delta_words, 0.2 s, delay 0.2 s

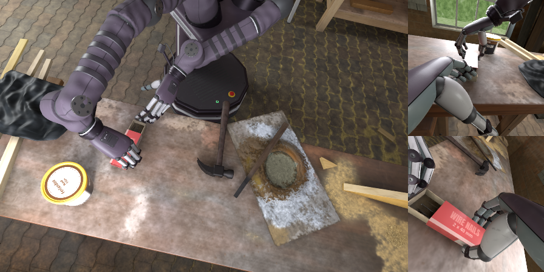R -184 734 270, -2 100 -6, 95 0 -31, 46, tips 15 10 140, 21 70 141, 4 70 140, -13 71 135, -27 66 121. L -148 729 468, -74 67 -8, -1 11 99, 114, tips 15 24 137, 21 -109 141, 4 -109 141, -13 -110 136, -28 -111 118. Camera 757, 9 90 43, 99 -10 0

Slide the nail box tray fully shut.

R right 0 close 15t501521497i499488497m500492498r500498500l500500500 L left 10 near 31 tipaway 0m500500500
